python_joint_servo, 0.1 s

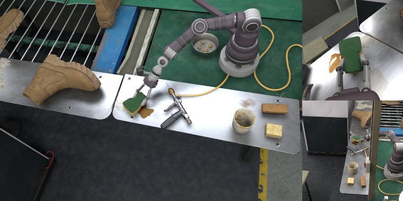R joints 35 88 47 51 3 8 117, 482 -65 21, 78 17 -60, 22 -97 1, 37. Camera 630 464 939, -17 -47 -87, -85 51 -10
arm.servo_j([0.612, 1.544, 0.827, 0.886, 0.057, 0.137, 2.045])
arm.gripper.move(0.037)

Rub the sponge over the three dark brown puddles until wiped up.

arm.servo_j([0.665, 1.500, 0.811, 1.024, -0.008, 0.199, 1.970])
arm.gripper.move(0.034)
